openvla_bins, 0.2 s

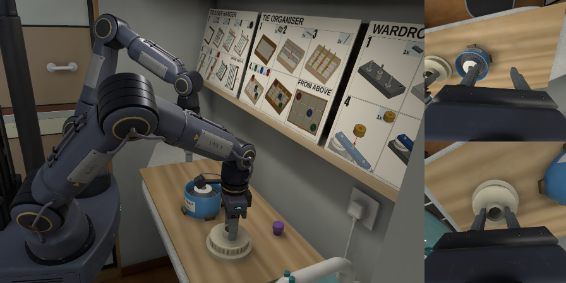R 48 232 853, -5 92 39, -14 -39 91, 41. L -77 36 1029, -4 92 39, -14 -39 91, 70. Camera 1466, 4 -92 -39

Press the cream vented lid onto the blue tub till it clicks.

128 128 128 128 128 128 10 106 110 153 128 128 128 163
